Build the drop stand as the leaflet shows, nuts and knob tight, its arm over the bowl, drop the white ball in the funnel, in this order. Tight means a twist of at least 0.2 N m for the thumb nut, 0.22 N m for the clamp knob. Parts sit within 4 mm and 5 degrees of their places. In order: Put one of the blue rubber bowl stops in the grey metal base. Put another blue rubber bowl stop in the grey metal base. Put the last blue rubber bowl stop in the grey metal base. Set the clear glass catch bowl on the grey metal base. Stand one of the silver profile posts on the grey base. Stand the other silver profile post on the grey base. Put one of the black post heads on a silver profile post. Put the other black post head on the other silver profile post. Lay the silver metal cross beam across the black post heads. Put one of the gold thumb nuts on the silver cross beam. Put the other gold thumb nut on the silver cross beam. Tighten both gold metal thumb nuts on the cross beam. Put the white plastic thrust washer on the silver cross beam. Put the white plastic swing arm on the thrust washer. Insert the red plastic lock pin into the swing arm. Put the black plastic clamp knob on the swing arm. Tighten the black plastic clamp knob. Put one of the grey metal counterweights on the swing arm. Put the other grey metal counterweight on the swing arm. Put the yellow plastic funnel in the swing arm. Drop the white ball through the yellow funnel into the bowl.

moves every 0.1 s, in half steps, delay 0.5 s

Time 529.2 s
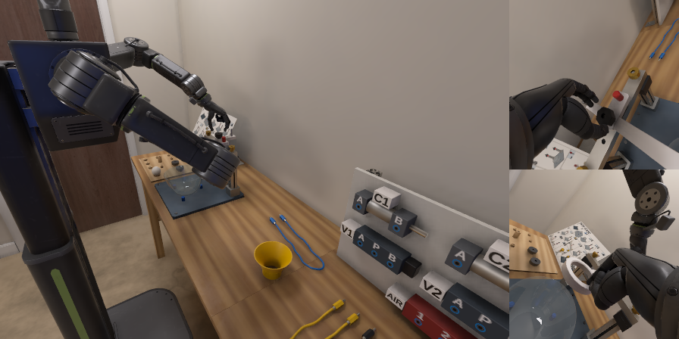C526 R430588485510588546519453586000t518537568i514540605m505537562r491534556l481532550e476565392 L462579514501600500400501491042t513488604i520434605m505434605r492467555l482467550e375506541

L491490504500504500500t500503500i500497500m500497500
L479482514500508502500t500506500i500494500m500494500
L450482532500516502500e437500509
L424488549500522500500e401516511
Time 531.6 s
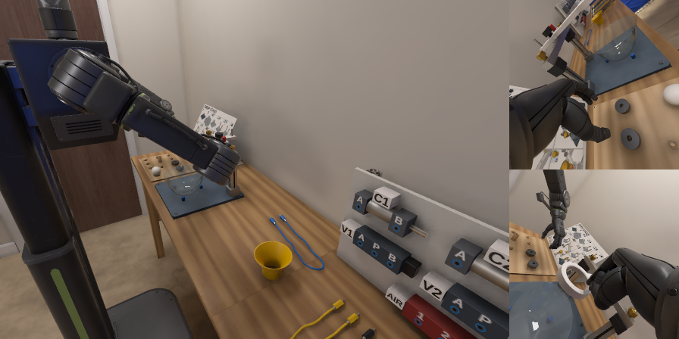C526 R430585485510588546519453586000t518537568i514540605m505537562r491534556l481532550e476564393 L401618558500600499420501560054t512494604i520428605m505428605r492467555l482467550e339524540

hold
hold
hold
hold
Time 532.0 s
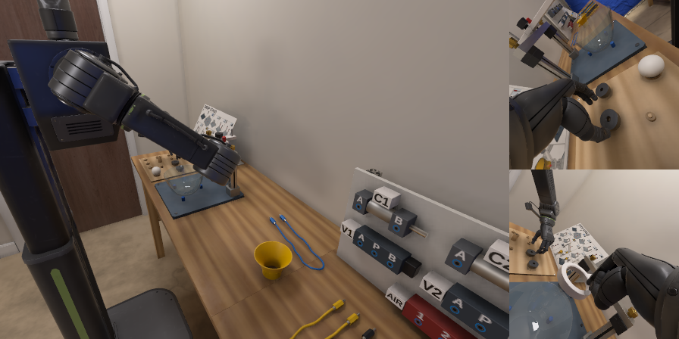C526 R430585485510588546519453586000t518537568i514540605m505537562r491534556l481532550e476564393 L396632562500600499426501567054t512494604i520428605m505428605r492467555l482467550e346536539

hold
L500506498
L500516500
L500530498e516534491
L498538498e515542487
L499536496
L497528497
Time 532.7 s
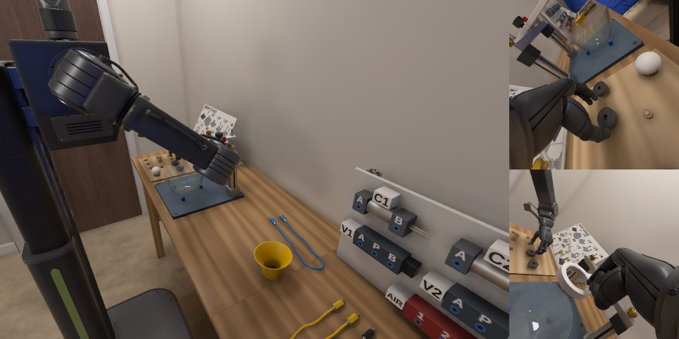C526 R430585485510588546519453586000t518537568i514540605m505537562r491534556l481532550e476564393 L395633562500600500427500568054t512494604i520428605m505428605r492467555l482467550e346538539

hold
hold
hold
hold
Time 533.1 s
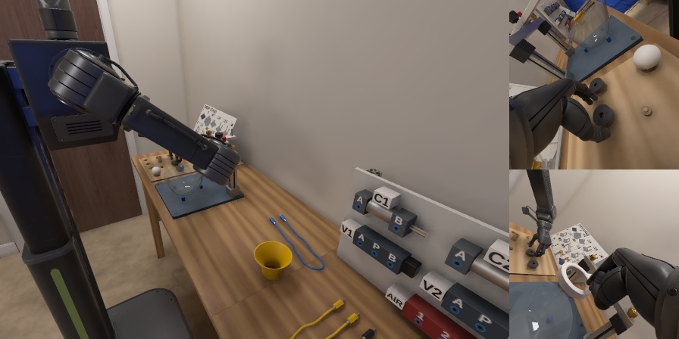C526 R430585485510588546519453586000t518537568i514540605m505537562r491534556l481532550e476564393 L395638562500600500427500568054t512494604i520428605m505428605r492467555l482467550e348542538

Lt500496500i500503500m500503500
Lt500493500i500505500m500505500
Li500505500m500505500
Lt500495500i500505500m500505500
Lt500496500i500505500m500505500
Lt500496500i500505500m500505500
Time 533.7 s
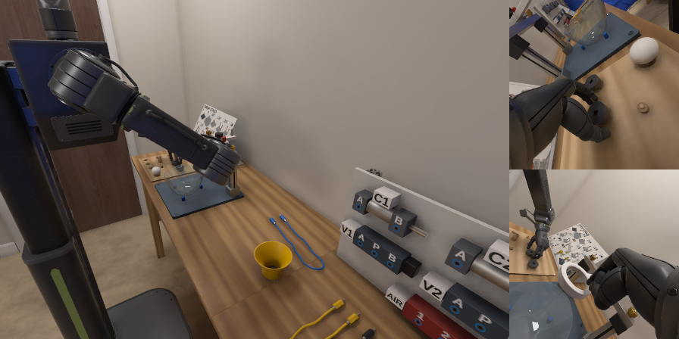C526 R430585485510588546519453586000t518537568i514540605m505537562r491534556l481532550e476564393 L395641562500600500427500568054t512494604i520428605m505428605r492467555l482467550e350545537

Lt500496500i500505500m500505500
Li500499500m500505500
Lt500500501i500501500m500501500
Lt501492499i500505499m500504498r500499499l501500499
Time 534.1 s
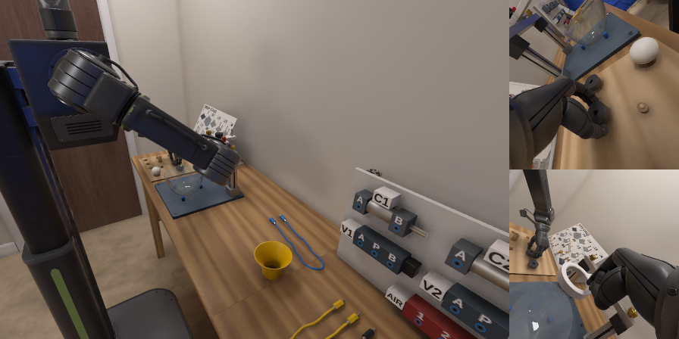C526 R430585485510588546519453586000t518537568i514540605m505537562r491534556l481532550e476564393 L395641562500600500427500568043t513488604i520433605m505433605r492467555l482467550e350545537

Lt501483496i499509498m500508497r500500498l501500498
Lt501485496r500500497
Lt501485497i499509499m500509498l500500498
Lt501485497r500500498l500500498
L500494498m500510498r500500498
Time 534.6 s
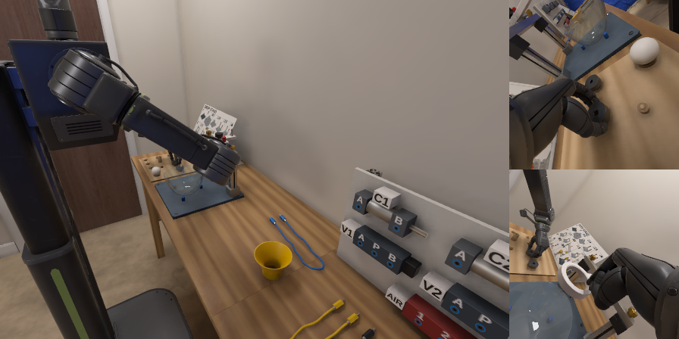C526 R430585485510588546519453586000t518537568i514540605m505537562r491534556l481532550e476564393 L395641562500600500427500568035t513485605i520436605m505438606r492467555l482467550e350545537

L500490498t501483496i499509498r500500498l501500498e492502498
L500482498r500500498e486498499
L498476498t501482496m499510497r500500498l500500498
L498472498t501482495r499499498
Lt501481495
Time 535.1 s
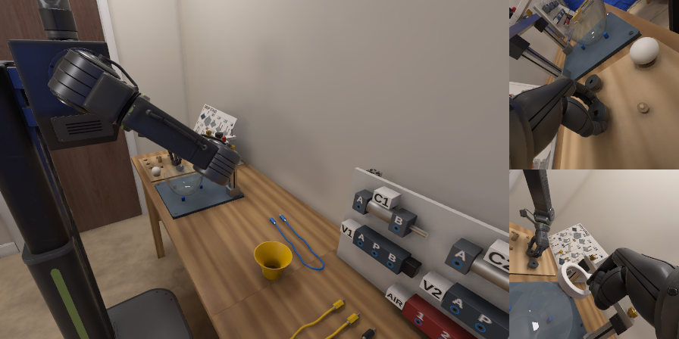C526 R430585485510588546519453586000t518537568i514540605m505537562r491534556l481532550e476564393 L395641562500600500427500568032t513483604i520438605m505439605r492467552l482467547e350545537

L501486496i499509498m500510496l500499499
Lt501479494i499510498m500511496r500499499
Lt501478494m500512496
Lr500499499l500499499
